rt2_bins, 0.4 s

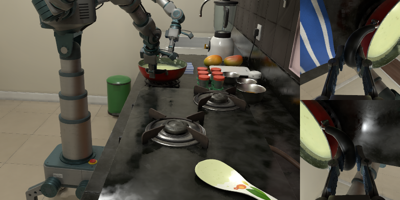R 422 -102 8, 1 50 -87, -16 -86 -49, 21. L 474 240 14, -14 -48 -87, -7 -87 49, 21. Base. Camera 562 -1377 392, -11 92 -37, 99 12 1

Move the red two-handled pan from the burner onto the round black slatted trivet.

0 127 128 124 128 128 128 255 128 128 123 128 128 128 255 128 128 128
